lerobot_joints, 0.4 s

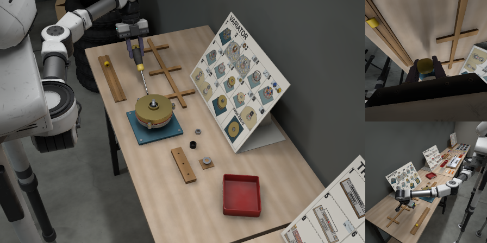R joints -84 91 93 51 67 101 121, 594 490 943, 0 -40 -92, 100 0 0, 31. Torso joints 666. Base. Camera 248 -832 1982, 26 64 -72, 93 -36 3
{"j1.pos": -84.2, "j2.pos": 91.3, "j3.pos": 92.7, "j4.pos": 51.3, "j5.pos": 67.2, "j6.pos": 101.5, "j7.pos": 121.4, "grip.pos": 29, "t1.pos": 666.2, "forward.pos": 0.0, "left.pos": 0.0, "turn_left.pos": 0.0}

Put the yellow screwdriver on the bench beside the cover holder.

{"j1.pos": -87.7, "j2.pos": 90.3, "j3.pos": 98.7, "j4.pos": 62.7, "j5.pos": 80.7, "j6.pos": 84.8, "j7.pos": 116.0, "grip.pos": 0, "t1.pos": 665.9, "forward.pos": 0.0, "left.pos": 0.0, "turn_left.pos": 0.0}
